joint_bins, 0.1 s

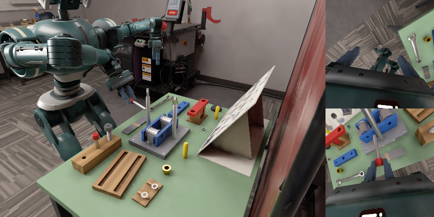R joints 100 4 -105 126 -121 91 -41, 351 29 119, 58 3 -81, -19 -97 -17, 21. L joints 95 116 -79 136 -80 102 -114, 210 430 181, 0 0 -100, 71 -71 0, 110. Torso joints 352. Base. Camera 897 -572 522, -47 74 -49, 84 54 1

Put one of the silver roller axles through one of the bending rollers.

127 119 122 122 124 128 123 1 128 128 128 128 128 128 128 255 128 128 128 128
